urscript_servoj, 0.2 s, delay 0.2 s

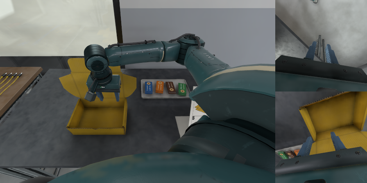R joints 77 45 -81 114 74 -96 110, 430 -182 180, 11 -9 -99, 67 74 0, 58. L joints 103 73 -110 125 89 -82 51, 360 301 185, 0 0 -100, 0 100 0, 30. Torso joints 442. Base. Head -40 46. Camera 91 -52 571, 53 -45 -72, -64 -77 0
servoj([1.3507, 0.7832, -1.4146, 1.9948, 1.2923, -1.6805, 1.9145]) # right
rq_move(121) # right
servoj([1.7988, 1.2704, -1.9152, 2.1734, 1.5556, -1.4284, 0.8897]) # left
rq_move(186) # left
set_torso([0.442])
set_base([0.000, 0.000, 0.0000])
set_head([-0.6989, 0.7992])

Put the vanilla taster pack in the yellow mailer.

servoj([1.3305, 0.9643, -1.4045, 2.1271, 1.2591, -1.6362, 1.8016]) # right
servoj([1.7999, 1.2703, -1.9147, 2.1767, 1.5552, -1.4297, 0.8932]) # left
set_base([0.000, 0.000, -0.0003])
